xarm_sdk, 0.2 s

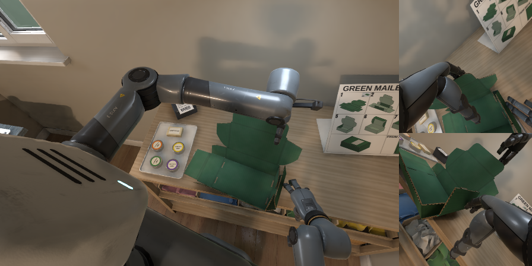R 403 -216 858, 25 8 -97, 82 52 25, 96, tips 17 -13 122, 29 105 123, 6 107 125, -13 40 67. L 542 -96 1052, -38 -7 -92, -92 -11 39, 96, tips 17 9 123, 29 -103 124, 6 -103 124, -13 -40 67. Base. Camera 112 -113 1649, 45 36 -82, 44 -89 -15
right.set_servo_cartesian([402.9, -215.9, 857.5, 165.3, 3.7, 121.5])
right.set_gripper_position(850)
right.move_thumb(17.0, -13.0, 121.8)
right.move_index(28.9, 104.7, 123.0)
right.move_middle(5.6, 106.8, 125.1)
right.move_ring(-13.1, 40.1, 66.7)
left.set_servo_cartesian([541.5, -96.4, 1052.4, 157.1, -1.3, -82.9])
left.set_gripper_position(848)
left.move_thumb(17.0, 9.3, 123.0)
left.move_index(28.8, -103.0, 124.3)
left.move_middle(5.6, -103.0, 124.3)
left.move_ring(-13.1, -40.3, 66.7)
base.move(0.0, 0.0, 0.0)

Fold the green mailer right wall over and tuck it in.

right.set_servo_cartesian([402.9, -215.8, 857.5, 165.3, 3.7, 121.6])
right.move_thumb(17.0, -13.1, 122.2)
right.move_index(29.0, 105.7, 124.0)
right.move_middle(5.6, 106.9, 125.1)
right.move_ring(-13.2, 40.1, 67.2)
left.set_servo_cartesian([541.7, -96.3, 1052.2, 157.2, -0.8, -83.4])
left.set_gripper_position(797)
left.move_thumb(17.0, 4.3, 123.0)
left.move_index(28.8, -99.0, 124.3)
left.move_middle(5.6, -100.0, 124.3)
left.move_ring(-13.1, -40.3, 66.2)
